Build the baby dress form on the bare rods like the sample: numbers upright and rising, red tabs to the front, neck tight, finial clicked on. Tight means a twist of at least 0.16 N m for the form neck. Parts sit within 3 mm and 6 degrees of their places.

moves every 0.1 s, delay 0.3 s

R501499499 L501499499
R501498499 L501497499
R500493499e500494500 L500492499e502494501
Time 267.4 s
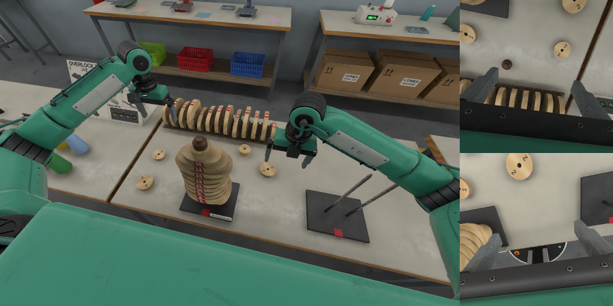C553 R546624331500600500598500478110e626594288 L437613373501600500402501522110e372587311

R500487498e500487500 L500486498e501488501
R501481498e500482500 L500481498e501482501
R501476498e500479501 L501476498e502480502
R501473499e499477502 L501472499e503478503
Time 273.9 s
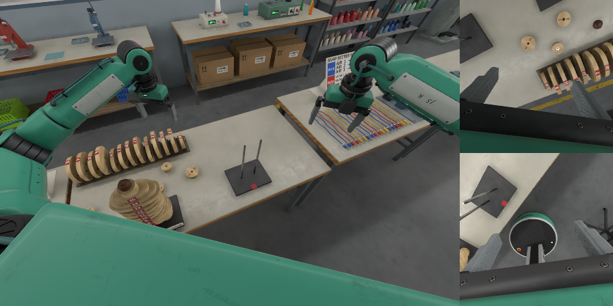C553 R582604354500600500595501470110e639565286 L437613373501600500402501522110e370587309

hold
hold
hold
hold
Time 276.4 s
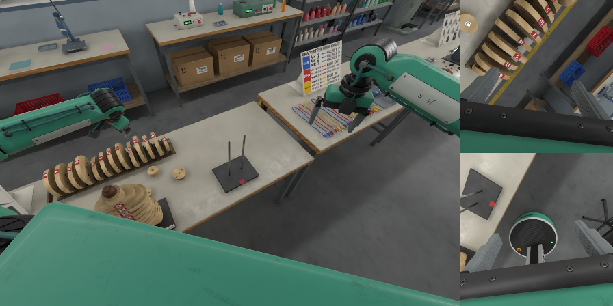C553 R582604354500600500595500470110e641565282 L377633382452579539428439534110e351570285

L434493458487528532500e492460458
L442494451483528530500e496459459
L450496445479527527500e500460462
L458498441477525525500e504460467
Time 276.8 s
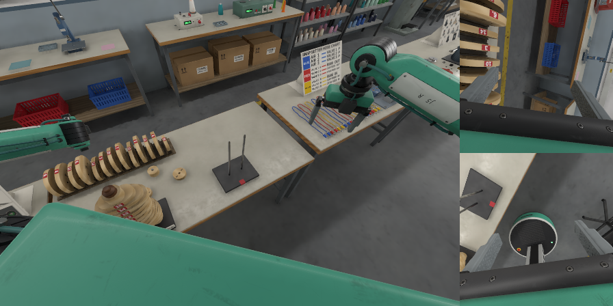C553 R582604354500600500595500470110e642564282 L342633372438554557481419556110e344553267

L464499438476523522500e506463469
L470500437476521519500e508465472
L475499438477519515500e510468475
L480500440478516513500e510472479
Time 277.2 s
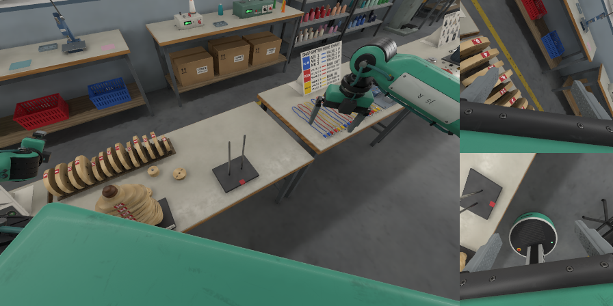C553 R582604354500600500595500470110e642565282 L320632350443547567537442573110e344536251

L485499446481513510500e510476483
L489498456484510507500e509480488
L491498465487507506500
L495498476492504504500
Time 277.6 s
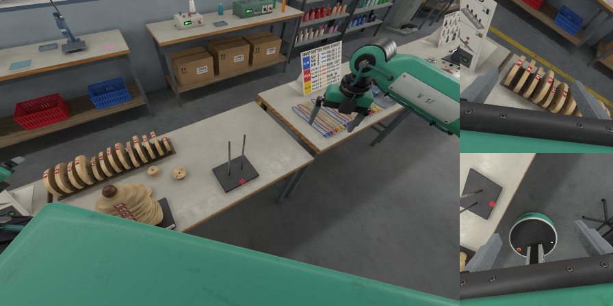C553 R582604354500600500595500470110e641565283 L309632324449557565568480571110e348522240

L498499487496502501500
L500499495499501500500
hold
hold
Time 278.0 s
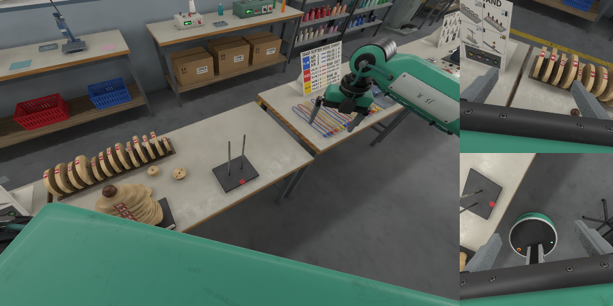C553 R582604354500600500595500470110e641565283 L305632310451564559577499564110e351515236

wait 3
L501498498
L501497498
hold
hold
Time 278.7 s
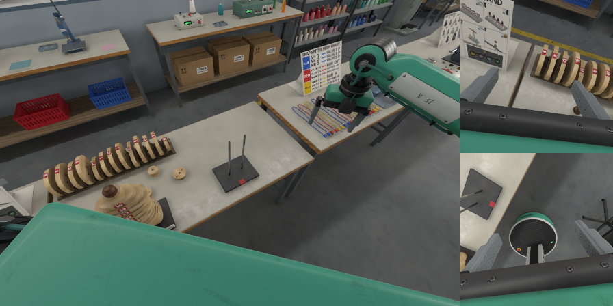C553 R582604354500600500595500470110e641565283 L305632309452564559577500563110e351515235

hold
L503507498500500500475
L505516497
L507526496
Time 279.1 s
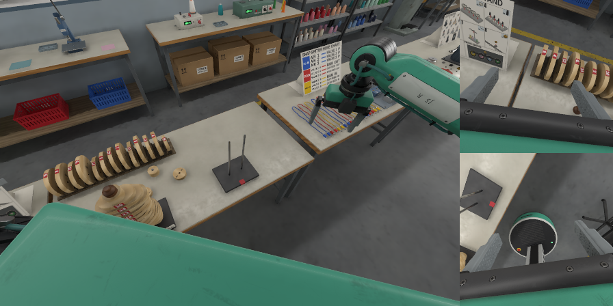C553 R582604354500600500595500470110e641565283 L305632308452564559577500563110e352515235

L509534495
L511541494
L512546494
L513548493
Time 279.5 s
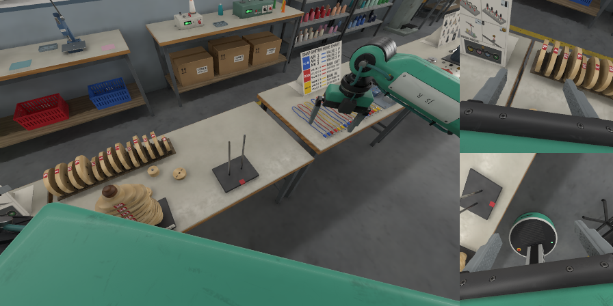C553 R582604354500600500595500470110e641565283 L307640308452565559577500563085e349519237

L513549493
L513548493
L513549493
L513548493
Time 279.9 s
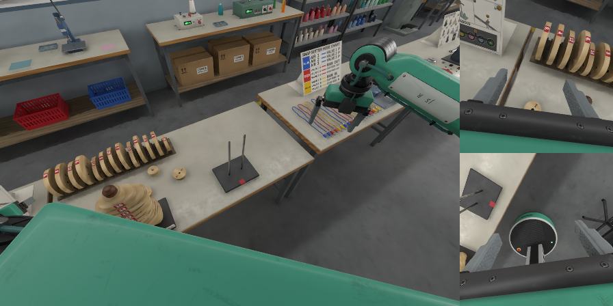C553 R582604354500600500595500470110e641565283 L312660305452564559577500563085e345533246

L513548494
L512547494
L512547494
L511541494e510542522
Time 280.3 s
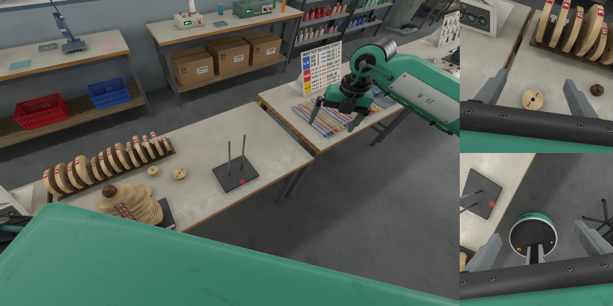C553 R582604354500600500595500470110e641565282 L317681303452564559577500563085e343550260

L510534495e509537513
L507525495e508527510
L505516497e506519507
L502507498
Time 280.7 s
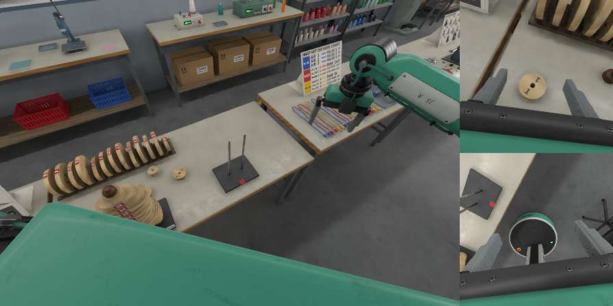C553 R582604354500600500595500470110e641565282 L322701301452564559577500563085e346570273

L502502499
hold
L501499499
hold
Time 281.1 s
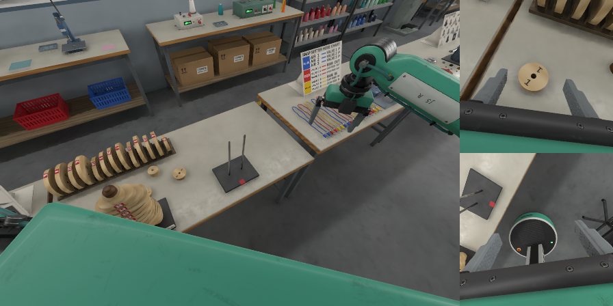C553 R582604354500600500595500470110e641565282 L323707300451564559577500564085e349578276

hold
L498505501
L495512503
L494518506501501501500
L493520507
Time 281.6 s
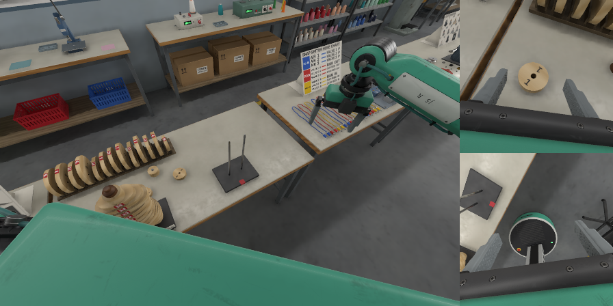C553 R582604354500600500595500470110e641565282 L323707300451565559577500564085e349579276

L493520507
L493517507
L494514507
L495510505
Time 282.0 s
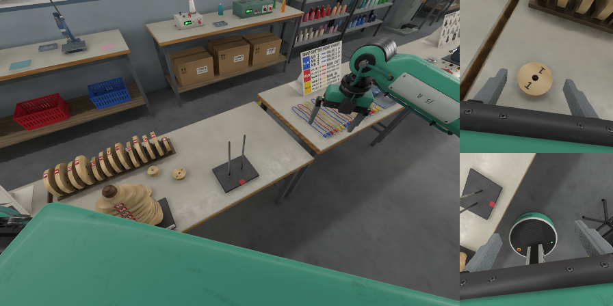C553 R582604354500600500595500470110e641565282 L320715303451564560578500563085e352586278

L498505503
hold
L501499499
hold
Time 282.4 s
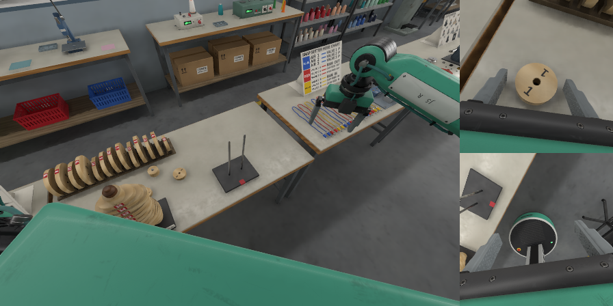C553 R582604354500600500595500470110e641565282 L317722306451564560578500563085e355594279

L501499499500500500460
L500499499500500500460
L500499499500500500460
L501499499500500500460
L501497499500500500490
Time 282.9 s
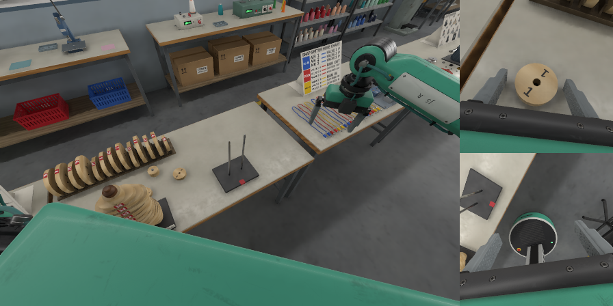C553 R582604354500600500595500470110e641565282 L317722306451564560578500563077e355594279

L501489499500500500490
L500480500500500500490
L502474504499500500500
L506473510498501500500
